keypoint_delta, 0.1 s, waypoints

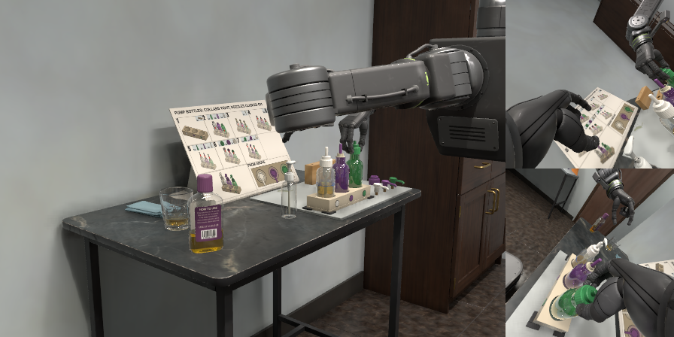R 285 245 1458, 0 100 0, -80 0 -60, 28, tips 12 18 105, 20 58 105, 6 59 105, -9 36 48, -18 35 43. L 82 175 1279, -7 77 64, 8 64 -76, 25, tips 6 -21 104, 17 -79 105, 5 -37 53, -9 -36 47, -17 -35 42. Base. Camera 397, 0 20 98, 100 1 0

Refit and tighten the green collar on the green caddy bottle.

R500500501488499491512499509t501511498i500496500m500494499r500499502l501499502 L500500500501502496500497503t500500500i500500500m500500500r501502500l500501501 B500500500
